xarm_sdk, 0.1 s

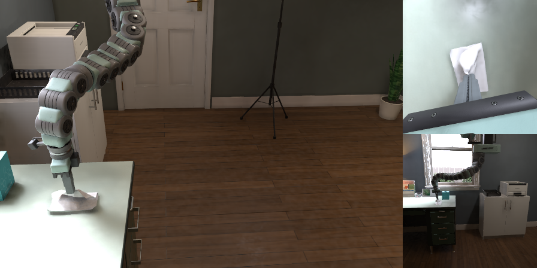R 685 -123 822, -11 0 -99, -99 -9 11, 2. Base. Camera 1656 231 1565, -87 6 -49, 5 100 2
arm.set_servo_cartesian([685.0, -123.2, 821.6, 173.9, 0.6, -84.9])
arm.set_gripper_position(13)
base.move(0.0, 0.0, 0.0)

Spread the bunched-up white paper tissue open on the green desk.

arm.set_servo_cartesian([684.9, -122.8, 821.8, 173.8, 0.6, -84.9])
arm.set_gripper_position(2)
base.move(-0.1, 0.1, 0.0)
